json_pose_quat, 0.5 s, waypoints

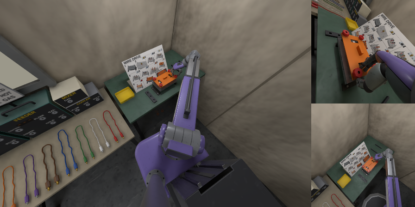R 567 -358 125, 1 0 -100, 61 79 0, 28, tips 14 26 122, 23 69 123, 6 69 122, -8 30 72, -17 31 63. Base. Camera 15 138 827, 45 -23 -86, -46 -89 0
{"arm": {"position": [0.567, -0.358, 0.125], "rotation": [0.002, 0.323, 0.946, 0.002], "gripper": 0.028, "thumb": [0.014, 0.026, 0.122], "index": [0.023, 0.069, 0.123], "middle": [0.006, 0.069, 0.122], "ring": [-0.008, 0.030, 0.072], "little": [-0.017, 0.031, 0.063]}, "base": [0.000, 0.000, 0.000]}

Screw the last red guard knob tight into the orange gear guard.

{"arm": {"position": [0.556, -0.357, 0.125], "rotation": [-0.003, 0.308, 0.952, 0.001], "thumb": [0.015, 0.027, 0.122], "index": [0.023, 0.068, 0.123], "middle": [0.007, 0.068, 0.123], "ring": [-0.009, 0.031, 0.077], "little": [-0.018, 0.032, 0.071]}}
